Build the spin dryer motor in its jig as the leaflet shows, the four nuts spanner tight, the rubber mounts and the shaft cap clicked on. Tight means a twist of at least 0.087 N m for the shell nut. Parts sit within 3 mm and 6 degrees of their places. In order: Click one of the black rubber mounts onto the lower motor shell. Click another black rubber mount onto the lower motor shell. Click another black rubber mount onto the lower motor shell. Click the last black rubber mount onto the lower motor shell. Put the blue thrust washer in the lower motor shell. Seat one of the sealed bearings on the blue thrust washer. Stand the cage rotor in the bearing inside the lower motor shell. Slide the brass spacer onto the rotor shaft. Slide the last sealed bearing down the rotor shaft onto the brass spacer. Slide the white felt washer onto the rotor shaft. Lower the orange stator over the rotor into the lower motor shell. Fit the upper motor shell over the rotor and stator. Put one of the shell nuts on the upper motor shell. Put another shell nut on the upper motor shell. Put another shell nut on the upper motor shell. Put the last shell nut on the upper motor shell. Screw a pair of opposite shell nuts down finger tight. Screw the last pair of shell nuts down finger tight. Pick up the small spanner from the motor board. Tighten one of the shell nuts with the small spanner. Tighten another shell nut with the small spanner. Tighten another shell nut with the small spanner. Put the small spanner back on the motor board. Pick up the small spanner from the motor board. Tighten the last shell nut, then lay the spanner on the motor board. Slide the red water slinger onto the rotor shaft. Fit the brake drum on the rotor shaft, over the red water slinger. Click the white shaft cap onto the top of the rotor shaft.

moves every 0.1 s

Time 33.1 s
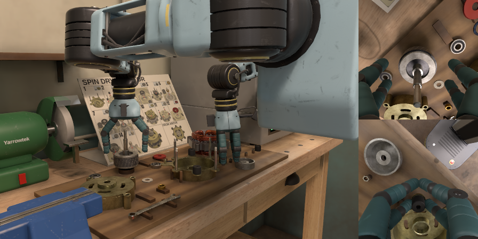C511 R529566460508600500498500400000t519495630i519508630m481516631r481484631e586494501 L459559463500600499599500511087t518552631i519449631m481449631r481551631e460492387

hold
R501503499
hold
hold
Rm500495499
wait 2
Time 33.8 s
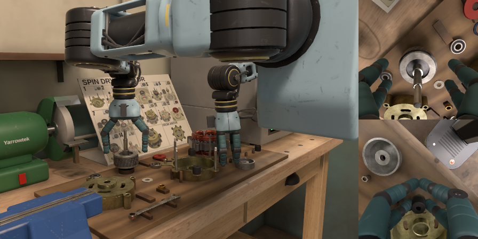C511 R529567460508600500498500400000t519495630i519508630m481516631r481484630e587494501 L459559463500600499599500511087t518552631i519449631m481449631r481551631e460492387

R501501499t500498500i500500499m500497500r500502500 L501497495
R501500499t500487501i500511501m500505500r500495500 L502495489501500500500
R501495500t500483500i500520501m500511500r500488500 L504492478
R501489500t500479500i500520501m500513500r500487500 L507488467
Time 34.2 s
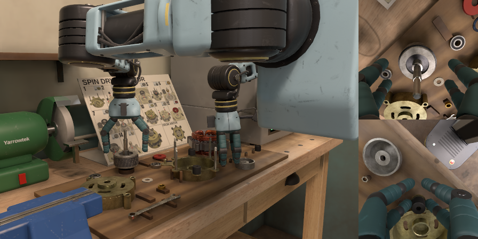C511 R530567460508600500498500400015t519484631i519516631m481520631r481480631e587494501 L459557460500600500599500511087t518552631i519449631m481449631r481551631e458491384

R503480505t500486500 L509484456
R507473511m500505500 L511481448
R514476524500500501500 L512480443e481486452
R521484537 L513479441e484486449
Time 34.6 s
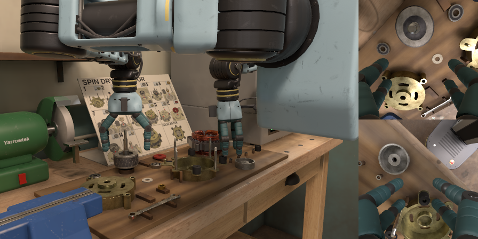C511 R531559464508600500498500400042t519471631i519529631m481529631r481471631e592490502 L462552444500600501599500511087t518552631i519449631m481449631r481551631e450487368

R527495548500500502500 L513479441e488487449
R530502554500500502500 L513479441e492489449
R531506557501500502500 L512480443
R532508558501500502500 L511481446
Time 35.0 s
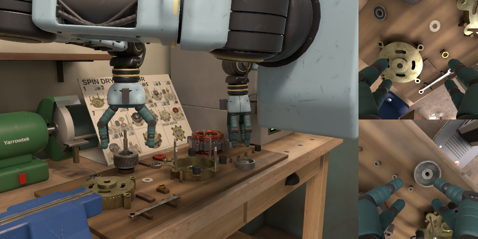C511 R541558482505600499498499400042t519471631i519529631m481529631r481471631e611489500 L467544424500600502599500511087t518552631i519449631m481449631r481551631e447483350

R532509558501500502500 L510484454
R532509558501500502500 L508488464
R531510556501500502500 L505492477
R529512554 L502496488
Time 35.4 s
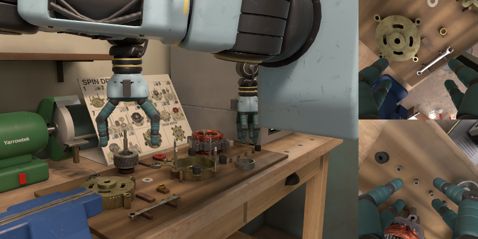C511 R551562502502600499498499400042t519470631i519529631m481529631r481471631e625490495 L470540411500600501599500511087t518552631i519449631m481449631r481551631e447482338

R524515545501500501500
R519515534501500501500
R512512521
hold
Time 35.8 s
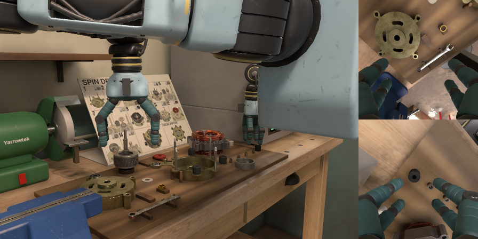C511 R558567515501600499498499400042t519470631i519529631m481529631r481471631e628491493 L470539411500600500599500511087t518552631i519449631m481449631r481551631e447482337

hold
hold
hold
R499505499t500505500i500495500m500495500r500504500
